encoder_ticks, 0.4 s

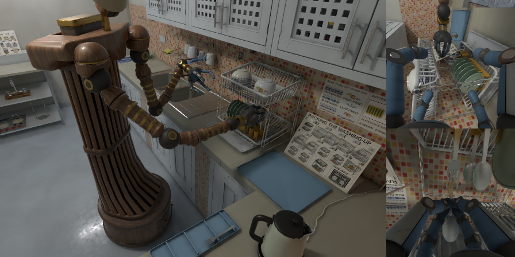R joints 11 52 -73 66 -43 2 40, 911 245 237, 62 78 -4, -59 50 63, 4, tips 0 -8 178, 9 2 179, 1 15 179, -13 -2 178. L joints 62 5 -3 135 81 -106 10, 498 411 322, 78 -55 -32, -61 -53 -59, 130, tips 0 75 179, 74 0 179, 0 -75 179, -74 0 179. Torso joints 406. Base. Camera 799 -1179 980, -20 82 -54, 97 24 0
2171,2639,1223,2794,1563,2072,2507,4,0,-8,178,9,2,179,1,15,179,-13,-2,178,2749,2108,2016,3586,2972,839,2160,130,0,75,179,74,0,179,0,-75,179,-74,0,179,406,0,0,2048

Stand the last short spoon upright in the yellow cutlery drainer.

2189,2652,1189,2811,1572,2055,2519,0,0,5,169,-14,0,165,0,-6,166,5,0,167,2749,2109,2016,3586,2972,839,2160,130,0,75,179,75,0,179,0,-75,179,-75,0,179,406,0,0,2048
